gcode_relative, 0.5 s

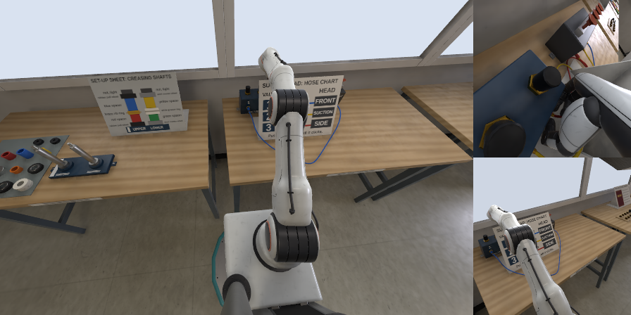R 756 -145 882, -19 24 -95, 3 -97 -24, 7, tips 25 46 155, 25 88 157, 9 61 105, -15 57 94, -30 55 84. Base. Camera 13 149 1518, 56 -5 -83, -10 -100 0

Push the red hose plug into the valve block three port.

G91 G1 X0.4 Y-0.3 Z-1.0 A0.1 B-0.4 C0.0 S3.9
M100 (thumb) -1.0 2.9 0.0
M100 (index) 0.5 -2.4 0.2
